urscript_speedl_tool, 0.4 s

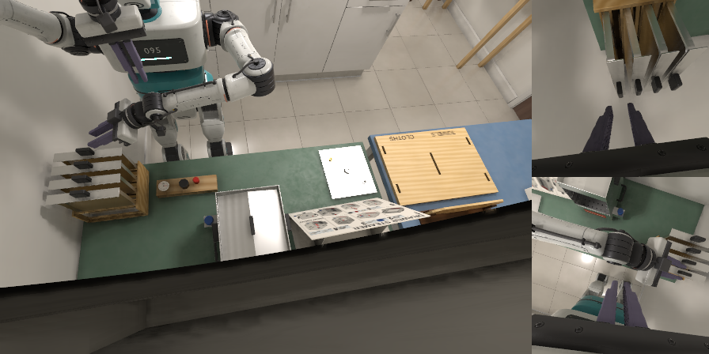R -305 556 520, 6 100 -7, -95 3 -32, 12. L -484 723 417, -86 50 -14, 16 0 -99, 31. Base. Camera 1056, 7 92 39, 100 -8 0

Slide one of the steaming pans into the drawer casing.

speedl(in_tool([0.000, 0.000, 0.000, 0.00, 0.00, 0.00]), a=5) # right
rq_move(231) # right
speedl(in_tool([0.008, 0.002, 0.023, 0.00, 0.00, 0.00]), a=5) # left
rq_move(186) # left
set_base([0.000, 0.000, 0.000])
